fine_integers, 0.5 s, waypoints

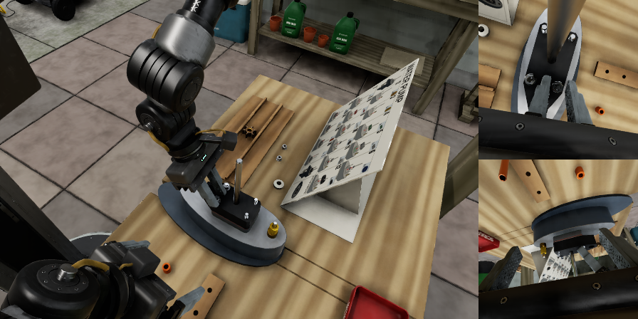R 466 -7 992, 17 56 -81, -96 29 0, 110. L 472 174 947, 43 -5 -90, -11 -99 0, 22. Base. Camera 602 -128 1468, -18 61 -77, 94 34 5
46581,-681,99153,-15405,20822,4991,10964,47204,17380,94690,30293,-1636,6961,2208,0,0,0

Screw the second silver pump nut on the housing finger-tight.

46583,-712,99180,-15405,20814,4994,10964,47288,17265,94730,30823,7140,7116,2152,0,0,3
